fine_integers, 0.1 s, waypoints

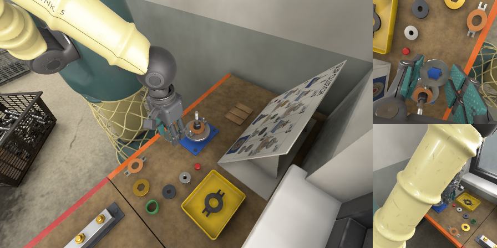R 602 -96 153, 0 0 -100, -100 -3 0, 49. Base. Camera 874 -261 588, -47 40 -79, 71 70 -7
60224,-9566,15333,22550,-21864,47,4936,0,0,0

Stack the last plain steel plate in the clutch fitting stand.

60286,-2495,18333,22722,-21694,31,4344,71,3,1
